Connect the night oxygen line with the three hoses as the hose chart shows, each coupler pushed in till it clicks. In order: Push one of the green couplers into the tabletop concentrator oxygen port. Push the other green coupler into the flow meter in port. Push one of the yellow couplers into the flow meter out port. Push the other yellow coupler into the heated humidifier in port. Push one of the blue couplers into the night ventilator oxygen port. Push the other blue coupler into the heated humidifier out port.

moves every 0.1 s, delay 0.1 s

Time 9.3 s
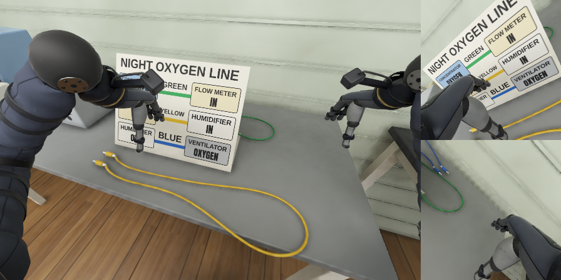C542 R586570339500600500518500598096t515488623i521606624m504606625r487607622l472604602e612584274 L462565331500600500482500402096t515512623i521394624m504394625r487393622l472396602e392564306 E510542

hold
E510497
E535489
E568478
E600468
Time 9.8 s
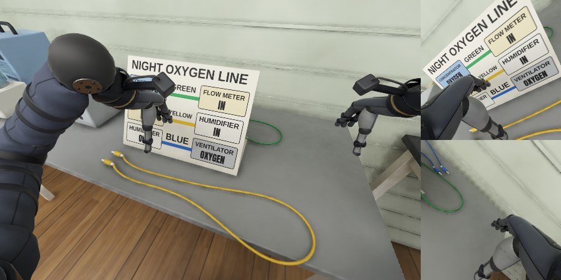C541 R595571331500600500525500597096t515488623i521606624m504606625r487607622l472604602e615584265 L470566334500600500474500403096t515512623i521394624m504394625r487393622l472396602e399565314 E514541

E620462
E623461
E609465
E579475
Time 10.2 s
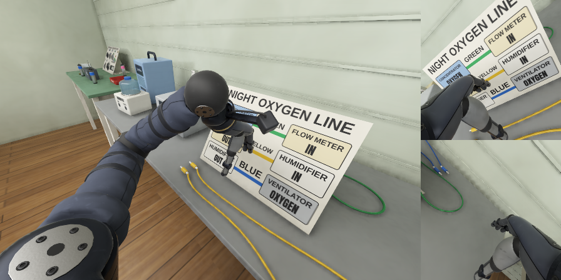C532 R633575271500600500569500573096t515488623i521606624m504606625r487607622l472604602e618588203 L524569333500600500431500427096t515512623i521394624m504394625r487393622l472396602e452568350 E543532

hold
hold
hold
hold
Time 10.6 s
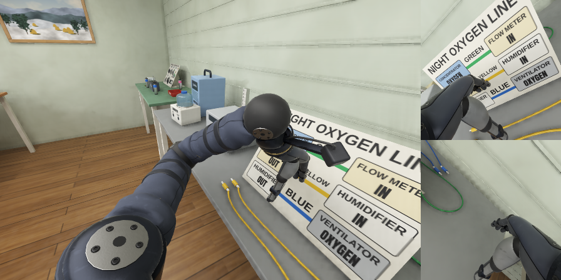C528 R639576242500600500582500557096t515488623i521606624m504606625r487607622l472604602e611589178 L546571325500600500418500443096t515512623i521394624m504394625r487393622l472396602e479570356 E555528

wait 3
R500499500 L500499500
R500497500 L500497500
R500493500e500493500 L500493500e500493500
R500489500e499489499 L500489500e499489500
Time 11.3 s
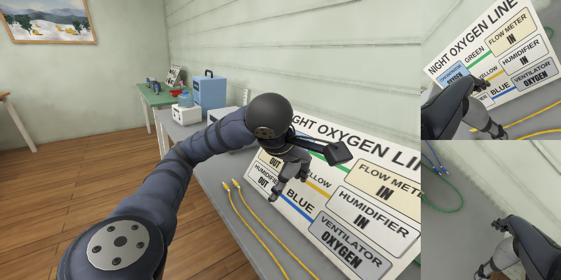C528 R639576241500600500582500557096t515488623i521606624m504606625r487607622l472604602e611589178 L546570324500600500418500443096t515512623i521394624m504394625r487393622l472396602e479570356 E555528

R499486500e499486499 L499486500e499486500
R499484500e500484499 L499484499e499483500
R500480500e500481500 L500480500e500480500
R501476499e501477501 L500477500e501478500
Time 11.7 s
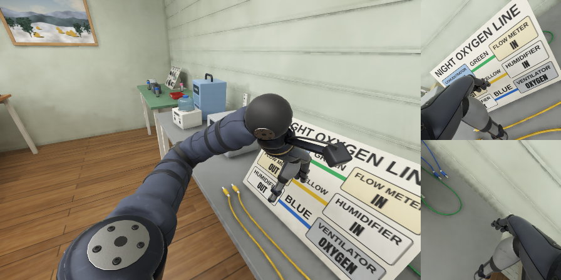C528 R639576242500600500582500557096t515488623i521606624m504606625r487607622l472604602e611590178 L546571324500600500418500443096t515512623i521394624m504394625r487393622l472396602e479571356 E555528

R500474500e502476502 L500474500e503476500
R499477500e501478501 L500477500e503479500
R500480500e500481500 L500480500e501481500
R500482500e500482500 L500481500e500481500
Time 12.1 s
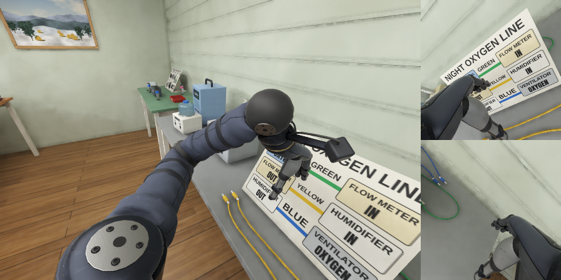C528 R639574241500600500582500557096t515488623i521606624m504606625r487607622l472604602e612589179 L546569324500600500418500443096t515512623i521394624m504394625r487393622l472396602e480570356 E555528

R500482500e500482500 L500482500e500481500
R500482500e499482500 L500483500e499482500
R500479500e500480500 L500480500e500480500
R500480500e500480500 L500479500e500480500
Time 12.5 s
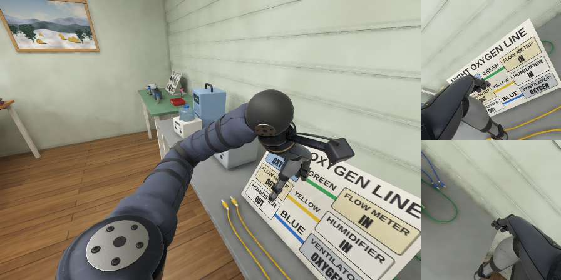C528 R639574242500600500582500557096t515488623i521606624m504606625r487607622l472604602e611590179 L546569324500600500418500443096t515512623i521394624m504394625r487393622l472396602e480570356 E555528

R500481499e500481499 L500481499e500480500
R500482500e500481499 L500482499e500481500
R500481500e500481500 L499481500e500482500
R500481500e500481500 L499481500e500481500
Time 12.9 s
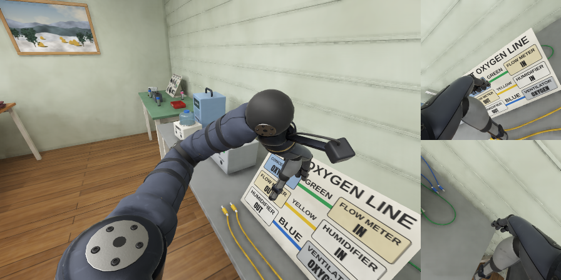C528 R639574242500600500582500557096t515488623i521606624m504606625r487607622l472604602e611589178 L546569324500600500418500443096t515512623i521394624m504394625r487393622l472396602e480570356 E555528

R499481500e500481500 L500481500e500481500
R499481500e500481500 L500480500e500481500
R500480500e500481500 L500480500e500481500
R500480500e500481500 L500481500e500481500
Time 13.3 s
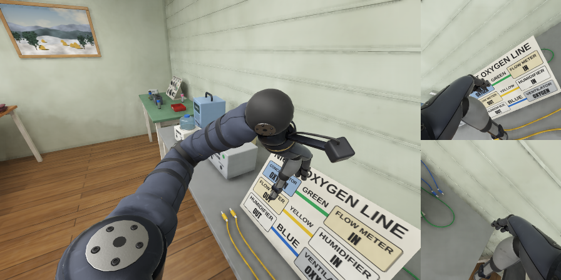C528 R639574241500600500582500557096t515488623i521606624m504606625r487607622l472604602e611589178 L546569324500600500418500443096t515512623i521394624m504394625r487393622l472396602e480570356 E555528

R500480500e500481500 L500481500e500481500
R500481500e500481500 L500481500e500481500
R500481500e500481500 L500481500e500481500
R500481499e500482500 L500481500e500481500
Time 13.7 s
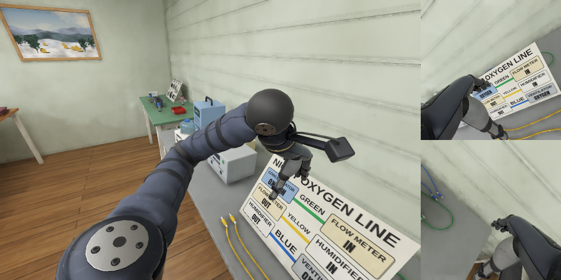C528 R639574242500600500582500557096t515488623i521606624m504606625r487607622l472604602e612588179 L546569324500600500418500443096t515512623i521394624m504394625r487393622l472396602e480569356 E555528

R500483499e499483499 L500483500e499482500
R500482500e499481499 L500482500e499481500
R500479500e500479500 L500479500e500479500
R500479500e500479500 L499478499e500479500
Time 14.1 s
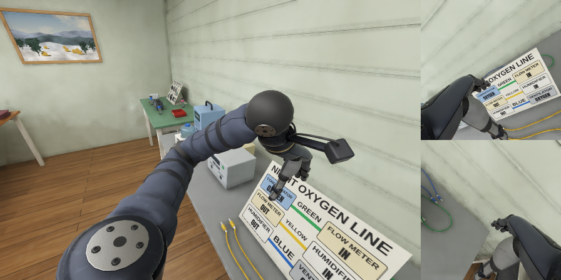C528 R639575241500600500582500557096t515488623i521606624m504606625r487607622l472604602e611590178 L546570324500600500418500443096t515512623i521394624m504394625r487393622l472396602e480570356 E555528

R499478500e500479500 L499478499e501479500
R499479500e500479500 L500479500e500479500
R500480500e500480500 L500480500e499480500
R500481500e500480500 L500480500e499480500
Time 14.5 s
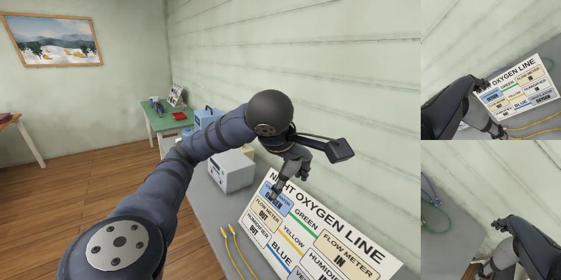C528 R639574241500600500582500557096t515488623i521606624m504606625r487607622l472604602e611588178 L546569324500600500418500443096t515512623i521394624m504394625r487393622l472396602e480569356 E555528

R500479500e500479500 L500479500e500480500
R500479500e500479500 L500479500e500479500
R500479500e500479500 L500480500e500479500
R500480500e500480500 L500480500e499480500
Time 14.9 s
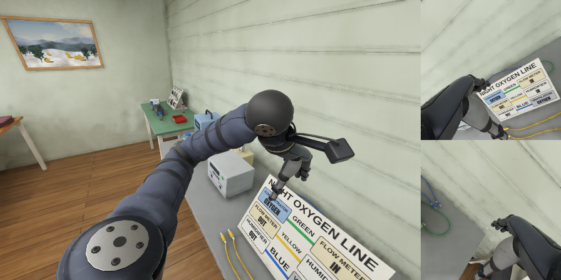C528 R639575241500600500582500557096t515488623i521606624m504606625r487607622l472604602e611589178 L546569324500600500418500443096t515512623i521394624m504394625r487393622l472396602e480570356 E555528

R500481500e499481499 L500481500e499481500
R500485500e498483497 L500485500e497482500
R500488500e499487498 L500489500e497486500
R500492499 L500492500
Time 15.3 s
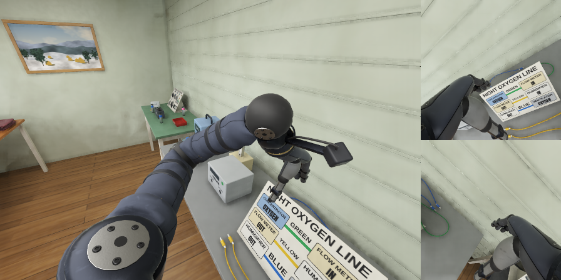C528 R639576242500600500582500557096t515488623i521606624m504606625r487607622l472604602e611590178 L546571324500600500418500443096t515512623i521394624m504394625r487393622l472396602e479571356 E555528

R500495500e500496500 L500495500e500496500
hold
R500499500 L500499500
hold
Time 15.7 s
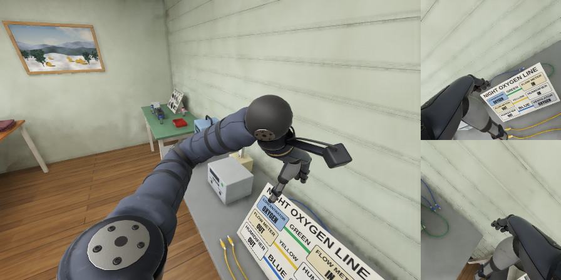C528 R639577242500600500582500557096t515488623i521606624m504606625r487607622l472604602e611590178 L546571324500600500418500443096t515512623i521394624m504394625r487393622l472396602e479570356 E555528

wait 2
Rm500499500
Ri498500500m500485500r500492501l500499501
Ri496500500m500453485r500462496l502480507
Ri495500500m501445465r502437471l505448498
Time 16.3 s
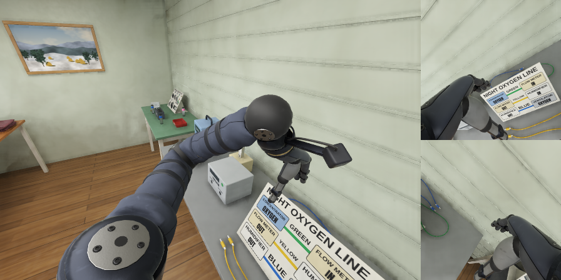C528 R639576241500600500582500557096t515488623i521606624m504602625r487605622l472604602e611590178 L546571324500600500418500443096t515512623i521394624m504394625r487393622l472396602e479570356 E555528

Rm502460454r502448450l507438471
Ri498500500m502484465r502475452l505460452
Rr501496474l502488464
Rl500501483
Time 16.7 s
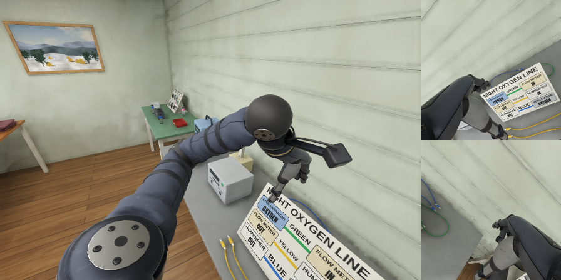C528 R639576241500600500582500557072t515488623i516604624m506545580r489540575l479538577e611590178 L546571324500600500418500443096t515512623i521394624m504394625r487393622l472396602e479570356 E555528

hold
R499505502500498499500t500503501i500497501r500500498l500500497
R499514506499495498500t500513503i500487503m500500498r500500497l501500497e499502489
R498524511498491496500t500504501i500496501m500499500r500500499l500500499e498500478
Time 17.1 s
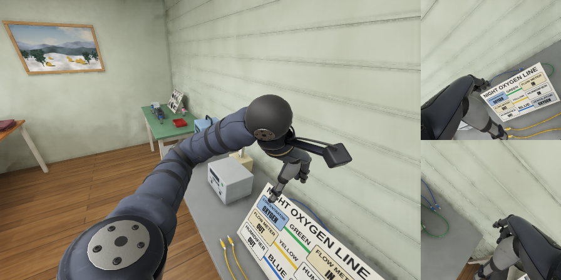C528 R639577242501600500582500558071t515488623i515605624m506544575r490540567l478539560e611590177 L546571324500600500418500443096t515512623i521394624m504394625r487393622l472396602e479570356 E555528

R498533514498487495500t500505501i500494501e495504476
R497539516498485494500t500511502i500486501m500500498r500501499l500501499
R497541518498485494500t500503501i500497501m500501500r500501501l501500500
R497541519498485494500t500512501i500489501m500500498r500501499l501500499
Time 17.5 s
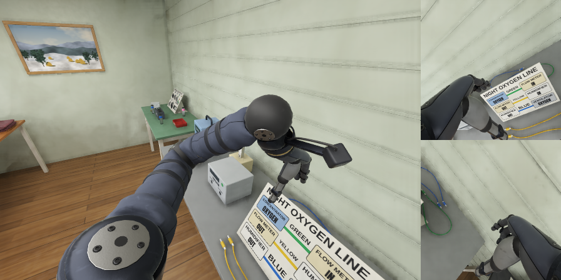C528 R639591248508600497570496571055t515498626i515593627m506543574r490540565l478539559e608593169 L546571324500600500418500443096t515512623i521394624m504394625r487393622l472396602e479570356 E555528

R497540519498485494500t500496498i500506498m500500501r500500501l500500501
R497540518498484493500t500500498i500504498m500500501l500500501
R498540518499484493500t500494498i500505498
R498541517499485494500t500500499i500497499
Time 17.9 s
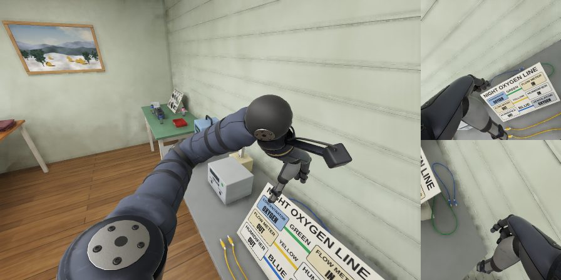C528 R638608256518598496551494586051t515502625i515592626m506544574r490540566l479539559e604600167 L546571324500600500418500443096t515512623i521394624m504394625r487393622l472396602e479570356 E555528

R498541517498485494500t500503500
R498540517498485494500t500504500i500494500
R497540517498485493500t500505500
R497539517498485493500i500494501
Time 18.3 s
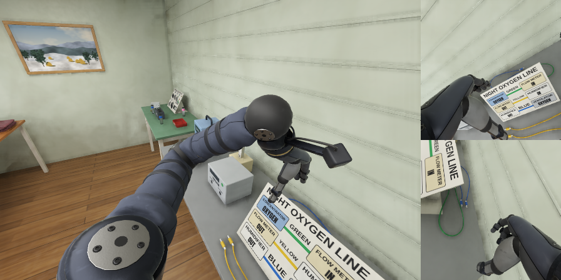C528 R637624263527596498532493594049t515503625i515589625m506544574r490540566l479539560e600606168 L546571324500600500418500443096t515512623i521394624m504394625r487393622l472396602e479570356 E555528

R497539516498485494500t500504500i500496500
R497539517498485494500t500504500i500495500
R498540517498485494500t500504500
R498541517498485494500t500509500i500495500
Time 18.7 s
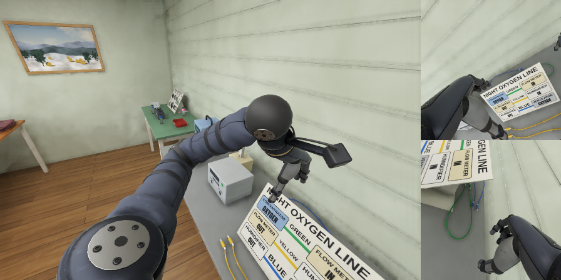C528 R637641270536593502509495599041t515507625i515582625m506544574r490540566l479539560e598610171 L546571324500600500418500443096t515512623i521394624m504394625r487393622l472396602e479570356 E555528

R499542516498485493500i500491499m500500499r500500499l500500499
R499537514499486494500t501518498i502480497m500500497r500500497l500500498
R499529510499489495500t500503500i500497500m500500501r500500501l501500500
R499518506499493497500i499502501m500500501r500500501l500500501
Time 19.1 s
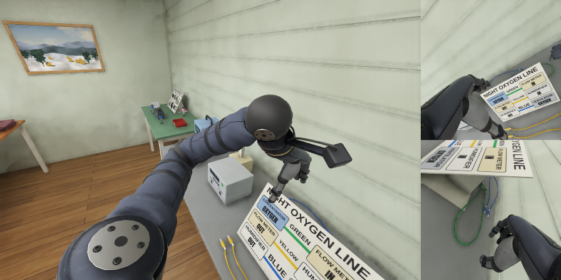C528 R637661278544589508484499599023t515519624i516570624m506544573r490540565l478539559e596613176 L546571324500600500418500443096t515512623i521394624m504394625r487393622l472396602e479570356 E555528

R499508503t499497501i498507502m500500502
R500501501
Ri500501500
hold
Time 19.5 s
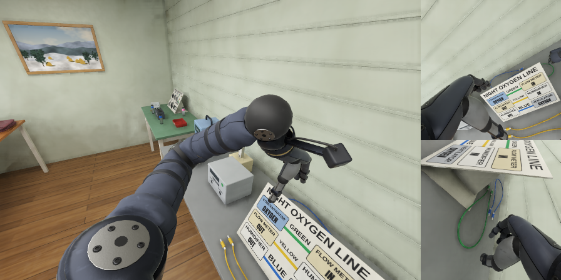C528 R636666280546588510477501597023t515520625i515573626m506544574r490540566l478539560e596613178 L546571324500600500418500443096t515512623i521394624m504394625r487393622l472396602e479570356 E555528

R501504500t500501500i500499500
R503513501
R505523502501499500500t500505499i500496499
R508530503501498500500t500502500i500498500
R510534504500498500500t500503499i500497499
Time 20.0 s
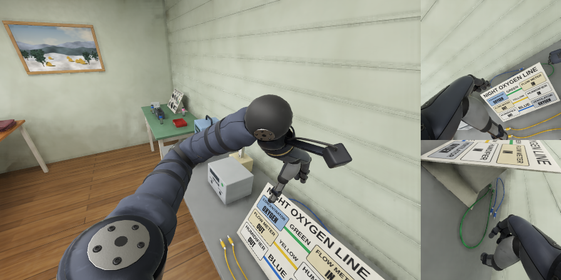C528 R638672281546588511477500597021t515522625i515571626m506544574r490540566l478539560e595614180 L546571324500600500418500443096t515512623i521394624m504394625r487393622l472396602e479570356 E555528

R510536504500498500500t501507499i501492499m500500498r500500499l501500499
R508533504t500503499i500496499m500500499r499500500l501500500
R507525503501499500500t500511498i501490498m500500498r500500498l500500498
R504515502t499498501i499503501m500500501r500500501l500500501
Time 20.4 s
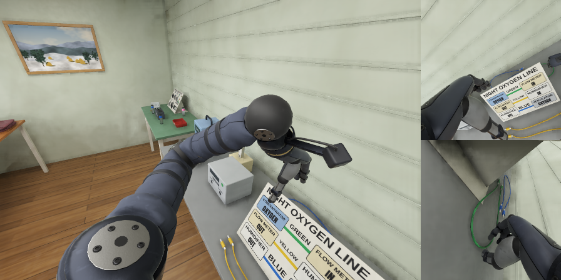C528 R642687282545588512474500597012t516528624i516565625m506544573r490540565l479539559e593616189 L546571324500600500418500443096t515512623i521394624m504394625r487393622l472396602e479570356 E555528

Rl500500501
hold
hold
hold
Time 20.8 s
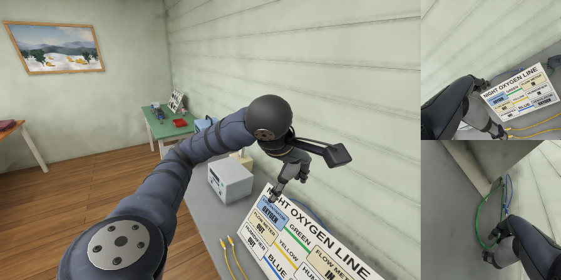C528 R643691283545588513474499596013t515527624i515567625m507544574r490540566l479539560e592616192 L546571324500600500418500443096t515512623i521394624m504394625r487393622l472396602e479570356 E555528

R500501500
R500502500
R500503500499499500500
R500503500
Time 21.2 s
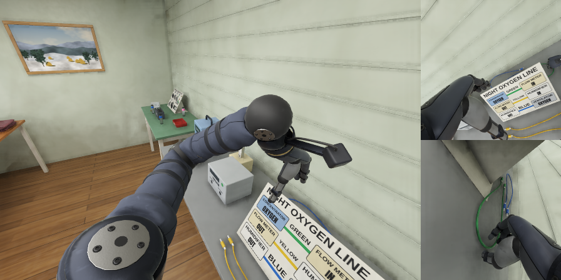C528 R643691283545588513474499597015t515526624i515568625m507544574r490540566l479539560e592616192 L546571324500600500418500443096t515512623i521394624m504394625r487393622l472396602e479570356 E555528

R500502501
R500503501
R501503500
R501503500
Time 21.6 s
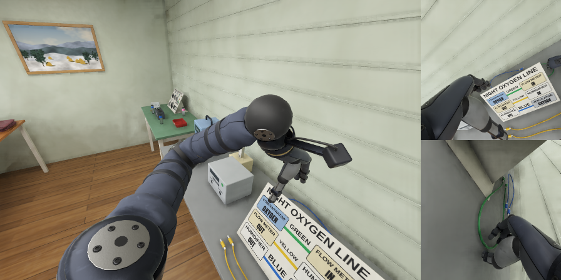C528 R643693283545588513473500596015t515526624i515568625m507544574r490540566l479539560e592616194 L546571324500600500418500443096t515512623i521394624m504394625r487393622l472396602e479570356 E555528

hold
R500502500
R501503500
R500500500
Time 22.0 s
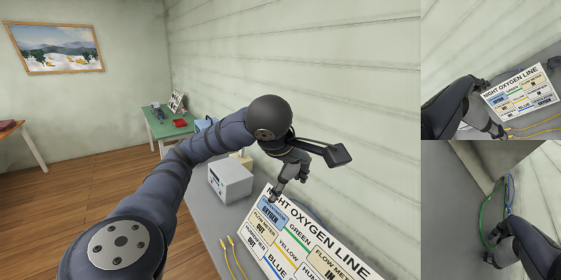C528 R643694284545588513473500596015t514526624i515568625m507544574r490540566l479539560e592616195 L546571324500600500418500443096t515512623i521394624m504394625r487393622l472396602e479570356 E555528

Rt501499500i500501500
hold
hold
R500500499
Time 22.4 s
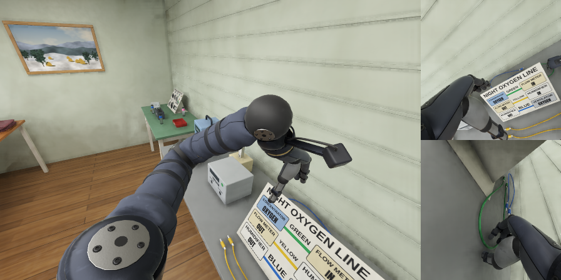C528 R643693283545588513473500596016t515525624i515568625m507544574r490540566l479539560e592616195 L546571324500600500418500443096t515512623i521394624m504394625r487393622l472396602e479570356 E555528

hold
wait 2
R500501500t500503500i500497500
Rt500505500i500495500
Ri500495500
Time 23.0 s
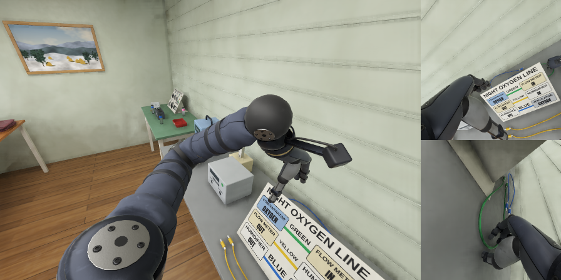C528 R643693283545588513473500596014t515526624i515567626m507544574r490540566l479539560e592616195 L546571324500600500418500443096t515512623i521394624m504394625r487393622l472396602e479570356 E555528

Rt500505500i500494500
Rt501504500i501494500
Rt501504500i501494500
Rt500504500i501493500
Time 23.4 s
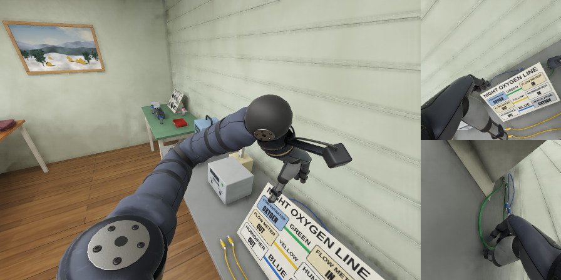C528 R643693284545588513473500596006t515532624i515562626m507544574r490540566l479539560e592616195 L546571324500600500418500443096t515512623i521394624m504394625r487393622l472396602e479570356 E555528

Rt500504500i501492499
Rt500504500i501492499
Rt500505500i501493499
Rt500505500
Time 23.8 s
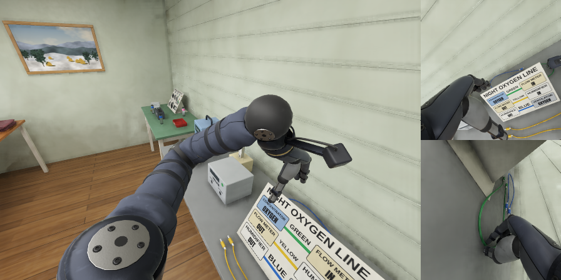C528 R643693284545588513473500596000t515536624i516556626m507544574r490540566l479539560e592616195 L546571324500600500418500443096t515512623i521394624m504394625r487393622l472396602e479570356 E555528

Rt500505500i501494499
Rt500506500i501493498
Rt500507499
Rt500507499
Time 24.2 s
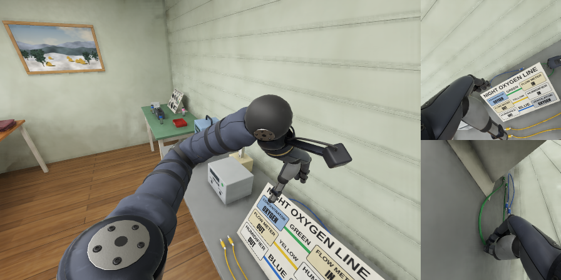C528 R644693284545588513473500596000t515540625i516553626m506544574r490540566l479539560e592616195 L546571324500600500418500443096t515512623i521394624m504394625r487393622l472396602e479570356 E555528

Rt500506498
Rt501513495i503486495m500500498r500500498l500500498
Rt502521491i504479491m500500497r500500497l501500497
Rt502523490i504477490m500500497r500500497
R500500499t502521491m500500497r500500497l501501497
R500496499m500500497r500500497
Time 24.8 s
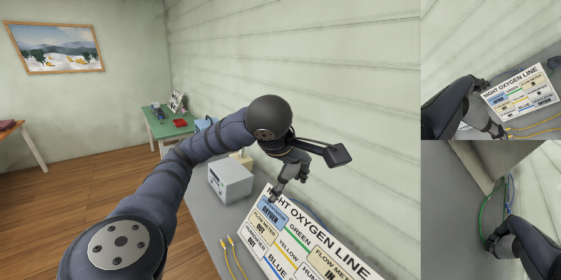C528 R643693284545588513473500596000t515543625i516552626m507544571r490540563l479539557e592616195 L546571324500600500418500443096t515512623i521394624m504394625r487393622l472396602e479570356 E555528

R500492500t502518493i504480492m500500497r500500497l500500498
R500489500t501512495i502486495m500500497r500500497l500500498
R499486500t501510496i502489496m500500497l500500498
R499484500m500500497r500501497l500501498
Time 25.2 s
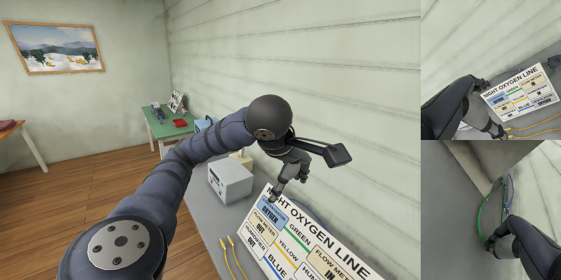C528 R643691283545588513473500596000t515542625i517551626m507544568r490540560l479540555e593616193 L546571324500600500418500443096t515512623i521394624m504394625r487393622l472396602e479570356 E555528

R500489500t501512497i502490496m500500497l500501498
R500496500t502515496i502489496m500501498
Rt502517495i502488495m500501498r500501499l500501499
Rt501503499i499503501m500501500r499502500
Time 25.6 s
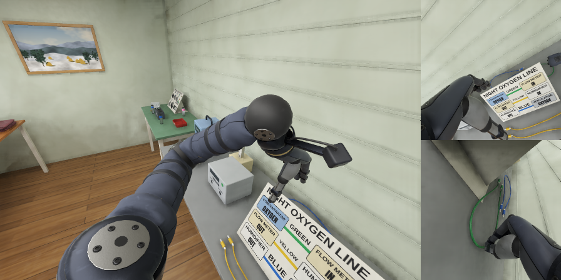C528 R643686283545588513473500596000t514542625i518548624m507544564r490541557l478541552e594615190 L546571324500600500418500443096t515512623i521394624m504394625r487393622l472396602e479570356 E555528

Rt502501499m500499504r500500503l501499503
Rt502505498i500495499m500499507r500499505l501498505
Rt502513495i502486495m500499504r500499503l501499503
Rt503516494i503484494m500501500r500501500l500501500
